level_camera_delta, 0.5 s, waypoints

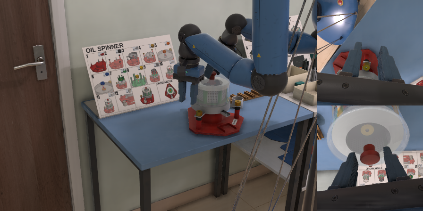R 204 541 1487, -29 91 31, -73 0 -68, 48. L 98 566 1290, 0 100 0, -86 0 51, 32. Base. Camera 749, 0 42 91, 100 1 0

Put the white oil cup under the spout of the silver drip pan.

R530470530496518497514 L499499500500500500500 B501500500
